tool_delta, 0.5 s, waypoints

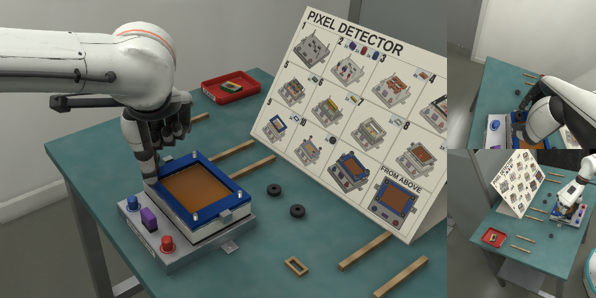R -136 516 661, 1 100 0, -9 0 100, 22, tips 21 36 177, 21 97 178, 9 62 106, -14 57 94, -31 55 84. Base. Camera 611, -1 59 81, 100 2 0

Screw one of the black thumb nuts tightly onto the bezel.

R498501500499501450499t500500500i500499500m500500500r500500500l500500500 B500500500
